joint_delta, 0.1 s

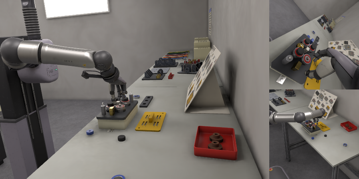R joints 107 52 61 77 -40 -62 -72, 540 -185 114, 0 1 -100, 16 99 1, 38, tips 12 14 104, 20 64 106, 6 64 105, -8 34 56. Torso joints 779. Base. Camera 856 -994 380, -28 93 -25, 96 27 -8

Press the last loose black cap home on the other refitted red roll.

R458502503389513489466500t500500500i500500500m500500500r500500500 B500500500
